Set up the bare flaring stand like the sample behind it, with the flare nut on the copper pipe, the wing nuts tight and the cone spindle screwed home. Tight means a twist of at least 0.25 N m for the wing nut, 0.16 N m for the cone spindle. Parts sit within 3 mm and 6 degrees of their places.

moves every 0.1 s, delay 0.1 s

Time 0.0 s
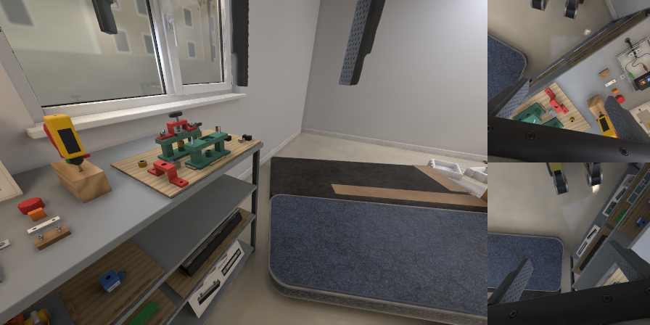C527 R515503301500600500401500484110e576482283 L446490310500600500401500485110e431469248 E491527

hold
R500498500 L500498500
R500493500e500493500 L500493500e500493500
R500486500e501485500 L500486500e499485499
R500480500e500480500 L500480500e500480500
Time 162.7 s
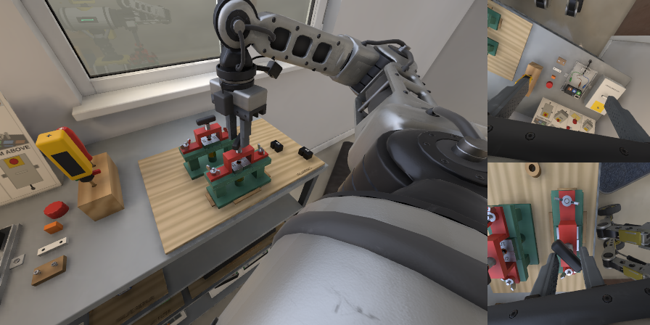C544 R497562332501600500570500429030e566527340 L406483260500600500433500426110e434463203 E452544

R500492500499442500500
R500495500499442500500
R500498500499441500500
R499499500499441500500
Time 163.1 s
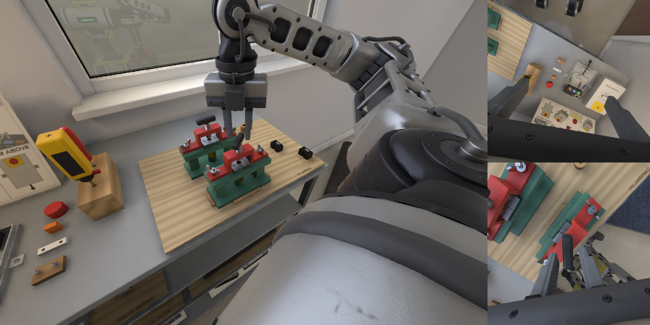C544 R497559332501600500599499514030e565527340 L406483260500600500433500426110e434463203 E452544

R499500500500442500500
R500500500500442500500e500500500
R500500500499441500500
R500500500499441500500
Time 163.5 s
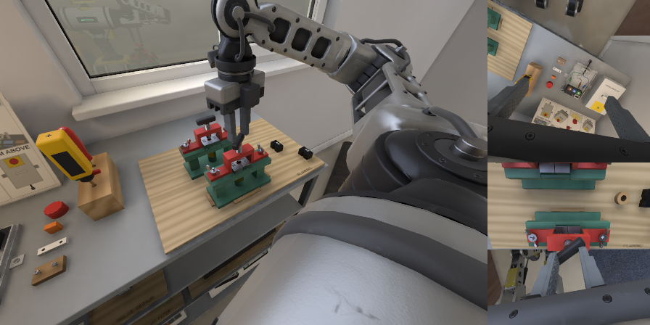C544 R497559332501600500551499586030e564528340 L406483260500600500433500426110e434462203 E452544

R500500500499442500500
R500500500500442500500
R500500500500442500500e501499499
R501501500499441499500
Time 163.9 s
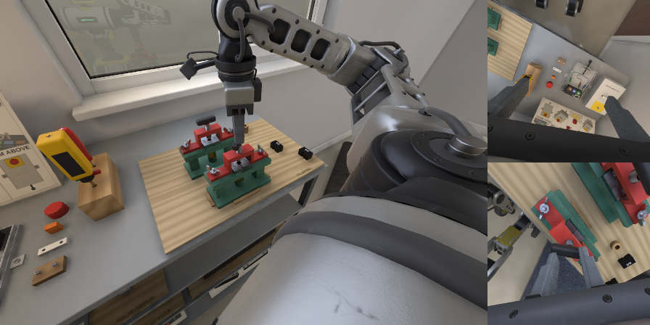C544 R497559333501600501465500594030e564528340 L406483260500600500433500426110e434463203 E452544

R500502500499441500500
R500505500499450500500
R500508500500491500500
R500508500501535500500
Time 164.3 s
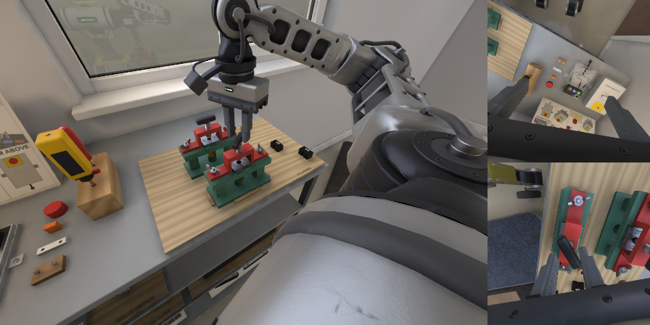C544 R497559333501600500411501546030e564528340 L406483260500600500433500426110e434463204 E452544

R500506500501555500500
R500502500500559500500e502497499
R501501500500559500500
R501500500501559500500
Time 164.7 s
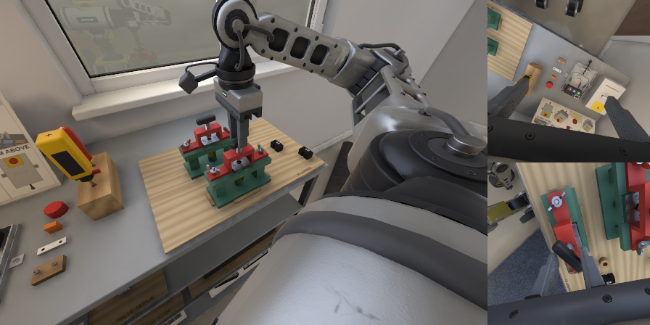C544 R497562333501600500472500596030e565529340 L406483260500600500433500426110e434462203 E452544

R501500500501559500500
R500500499501558500500
R500500499501558500500
R500500500501559500500
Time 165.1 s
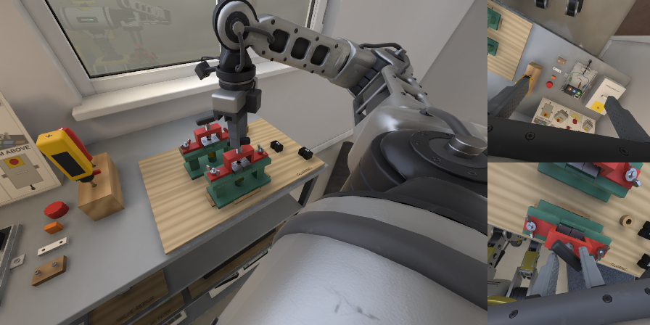C544 R497562332501600501557499582030e565529340 L406483260500600500433500426110e434462203 E452544

R500500500500559501500e501497498
R500500500501558501500
R500500500501558500500
R500500500500559500500
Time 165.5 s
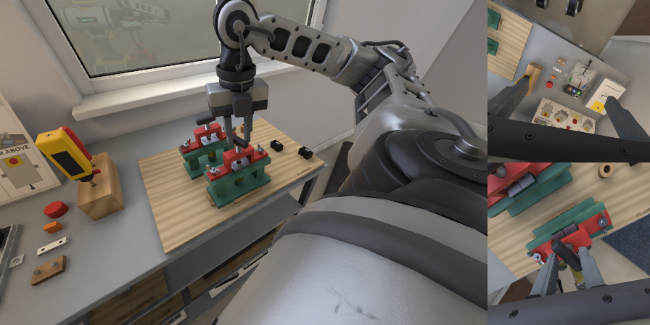C544 R497562332501600501600499507030e565528340 L406483260500600500433500426110e434463203 E452544

R500500500500559500500
R500499500501550500500
R500495500500509500500e500496500
R500491501500465500500
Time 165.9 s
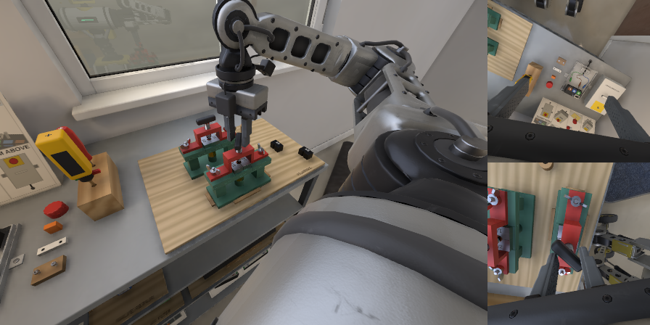C544 R497562332501600500578499438030e565527340 L406483260500600500433500426110e434462203 E452544

R500492500500445500500
R500496499499442499500
R500498500499442499500
R500499501499441500500
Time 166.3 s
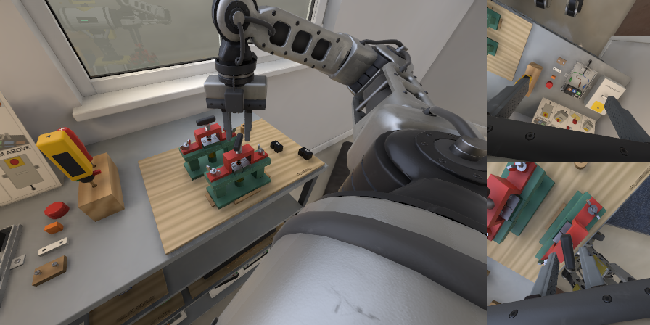C544 R497559332502600500599498513030e564528340 L406483260500600500433500426110e434462203 E452544

R500500500499441500500e501499499
R500500500500442500500
R500499500500442500500
R500500500499441500500
